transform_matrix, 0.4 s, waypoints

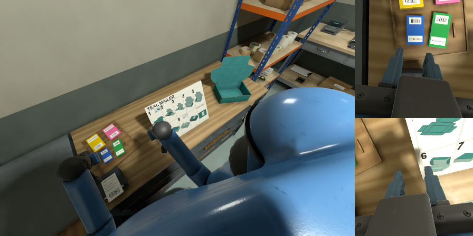R 466 -121 182, 50 0 -86, 0 -100 0, 36. L 485 200 183, 50 0 -87, 0 -100 0, 36. Base. Camera 93 -37 825, 51 -30 -81, -51 -86 0
right matrix: 0.864 -0.002 0.503 0.466 -0.003 -1.000 0.001 -0.121 0.503 -0.003 -0.864 0.182; gripper: 0.036
left matrix: 0.867 0.000 0.498 0.485 -0.001 -1.000 0.002 0.200 0.498 -0.002 -0.867 0.183; gripper: 0.036
base: 0.000 0.000 0.000

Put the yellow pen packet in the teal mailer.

right matrix: 0.864 -0.002 0.504 0.466 -0.003 -1.000 0.002 -0.121 0.504 -0.003 -0.864 0.131
left matrix: 0.866 0.000 0.499 0.485 -0.001 -1.000 0.002 0.200 0.499 -0.002 -0.866 0.133
